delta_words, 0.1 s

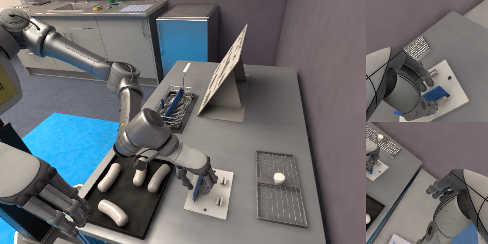R -242 325 195, 0 100 0, 96 0 -29, 104, tips 9 -10 133, 25 112 135, 7 113 135, -11 113 131. L 4 541 365, 9 100 -2, -96 9 25, 26, tips 15 -29 134, 25 -72 135, 6 -71 135, -11 -44 71. Base. Camera 583, -4 63 77, 100 7 0

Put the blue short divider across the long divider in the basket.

R right 0 tipaway 0 L right 0 close 1t500498500i500501500m500502500r500500500 B500500500
